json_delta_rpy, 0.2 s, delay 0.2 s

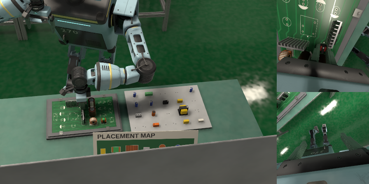R 269 -129 1149, 0 0 -100, 0 -100 0, 110. L 487 126 887, 0 0 -100, -94 -35 0, 19. Base. Camera 1500 529 2267, -64 -8 -76, -19 98 6

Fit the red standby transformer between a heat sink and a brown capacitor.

{"left": {"position": {"x": 0.1, "y": 0.0, "z": 0.3}, "grip": 0.47}}
